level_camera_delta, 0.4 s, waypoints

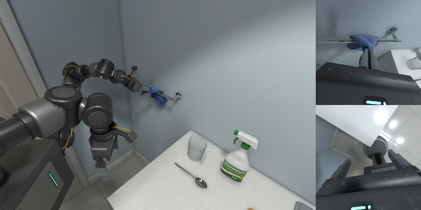R -149 442 317, 0 100 0, -1 0 -100, 110. L -61 454 850, 73 55 40, 49 0 -87, 4. Camera 1618, 1 56 83, 100 -2 0

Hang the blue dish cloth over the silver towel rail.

R500500501 L497559498495500508496
